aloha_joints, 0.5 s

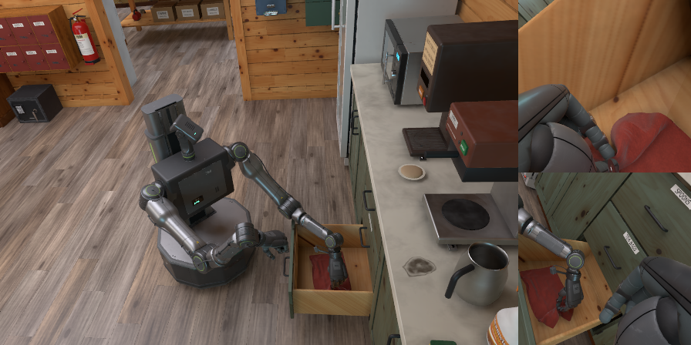R joints 73 8 75 58 -110 -37, 720 -4 663, 10 7 -99, 8 99 8, 17, tips 18 31 148, 18 80 149, 8 52 89, -12 48 78, -25 47 71. L joints 36 19 56 43 -64 -43, 768 304 184, -1 0 -100, -79 61 1, 0, tips 19 -48 146, 21 -65 147, 8 -53 75, -12 -51 67, -26 -50 61. Torso joints 205. Camera 1554 -623 1947, -64 44 -63, 63 77 -10
[0.634, 0.333, 0.978, 0.750, -1.121, -0.744, 0.00, 0.019, -0.048, 0.146, 0.021, -0.065, 0.147, 0.008, -0.053, 0.075, -0.012, -0.051, 0.067, -0.026, -0.050, 0.061, 1.273, 0.148, 1.316, 1.004, -1.914, -0.654, 0.15, 0.018, 0.031, 0.148, 0.018, 0.080, 0.149, 0.008, 0.052, 0.089, -0.012, 0.048, 0.078, -0.025, 0.047, 0.071, 0.205]

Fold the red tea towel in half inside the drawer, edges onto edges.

[0.578, 0.385, 1.061, 0.795, -1.231, -0.729, 0.00, 0.020, -0.063, 0.140, 0.023, -0.050, 0.141, 0.008, -0.054, 0.075, -0.013, -0.051, 0.067, -0.026, -0.050, 0.061, 1.273, 0.148, 1.316, 1.003, -1.915, -0.654, 0.15, 0.018, 0.031, 0.148, 0.018, 0.081, 0.149, 0.008, 0.052, 0.089, -0.012, 0.047, 0.078, -0.025, 0.047, 0.071, 0.205]
